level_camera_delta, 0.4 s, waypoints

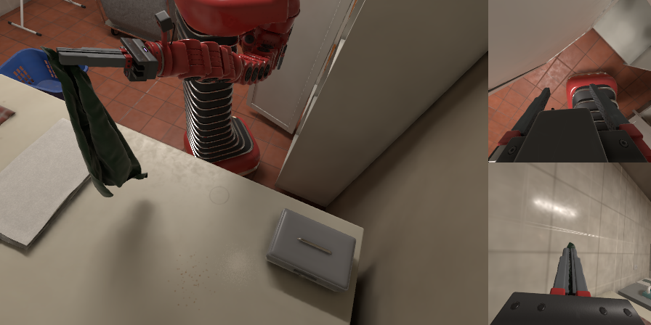R -253 296 366, -76 -36 -55, -59 1 81, 2. L 335 1053 1437, 0 100 0, 38 0 -92, 80. Camera 1750, 10 84 53, 99 -12 0

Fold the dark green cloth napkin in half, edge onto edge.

R501489498499499502501 L500500500
